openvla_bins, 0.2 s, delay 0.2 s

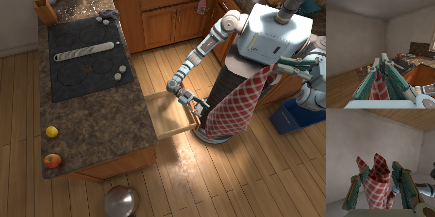R 223 13 1014, 74 63 -22, 67 -67 33, 60. L 345 -124 517, -96 -26 13, 29 -86 42, 2. Camera 1970, 0 -44 -90

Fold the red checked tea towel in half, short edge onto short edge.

128 128 128 128 128 128 127 128 128 128 128 128 128 0
